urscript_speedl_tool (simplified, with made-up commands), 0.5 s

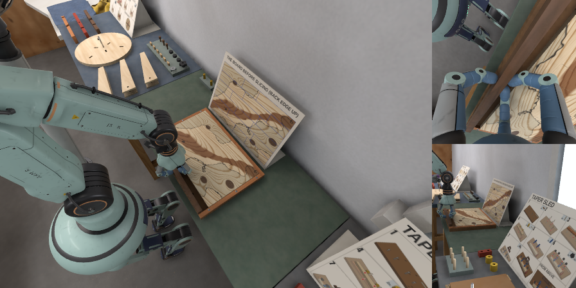R -146 672 322, 0 100 1, 83 -1 55, 16, tips 0 -20 132, 11 9 131, -11 8 131. Base. Camera 693, 0 84 54, 100 0 0

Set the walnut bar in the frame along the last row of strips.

speedl(in_tool([0.000, 0.011, -0.010, -0.14, 0.01, -0.01]), a=5)
rq_move(179)
set_thumb([0.000, -0.018, 0.002])
set_index([0.028, 0.013, 0.002])
set_middle([-0.027, 0.016, 0.002])
set_base([0.000, 0.000, 0.000])
